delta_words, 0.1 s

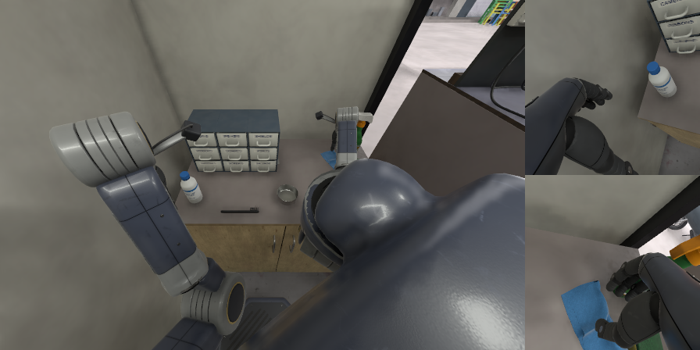R 342 527 659, 0 100 0, 56 0 83, 40, tips 15 20 124, 21 74 125, 4 75 126, -13 75 122, -28 77 109. L -235 331 239, 0 100 0, 71 0 -71, 96, tips 15 12 123, 21 -106 124, 4 -106 125, -13 -107 122, -28 -104 102. Head -45 48. Camera 612, 0 75 67, 100 0 0

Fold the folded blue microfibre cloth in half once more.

R right 3 up 5 near 8 ccw 8 close 1t500500500i500500500r500500500l500500500 L right 0 tipaway 0
